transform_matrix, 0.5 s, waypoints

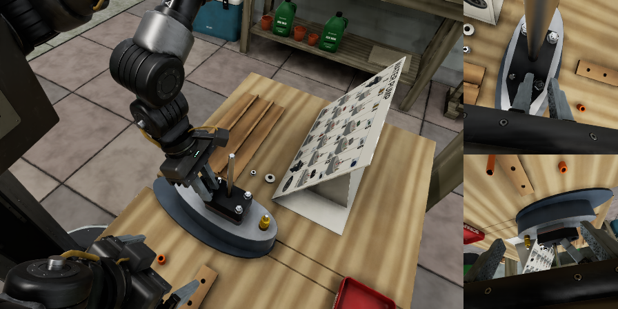R 469 -9 992, 17 56 -81, -96 29 0, 110. L 472 172 947, 44 -4 -90, -10 -99 -1, 22. Base. Camera 602 -128 1468, -18 61 -77, 94 34 5
right matrix: -0.237 -0.956 0.172 0.469 -0.772 0.293 0.564 -0.009 -0.590 0.001 -0.808 0.992; gripper: 0.110
left matrix: 0.894 -0.103 0.437 0.472 -0.095 -0.995 -0.039 0.172 0.439 -0.006 -0.899 0.947; gripper: 0.022
base: 0.000 0.000 0.000

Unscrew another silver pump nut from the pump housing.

right matrix: -0.237 -0.956 0.172 0.469 -0.772 0.293 0.564 -0.009 -0.589 0.001 -0.808 0.992
left matrix: 0.686 -0.644 0.339 0.473 -0.579 -0.765 -0.283 0.173 0.442 -0.002 -0.897 0.948
